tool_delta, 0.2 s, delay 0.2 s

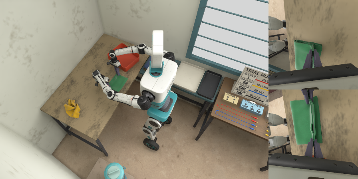R -246 1751 1260, 13 95 -27, -68 28 67, 6. L -336 1752 1103, 29 95 5, -94 28 20, 7. Base. Camera 2596, -4 85 52, 100 4 0

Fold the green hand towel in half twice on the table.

R500502503501500500498 L499503503501500500500 B500500500
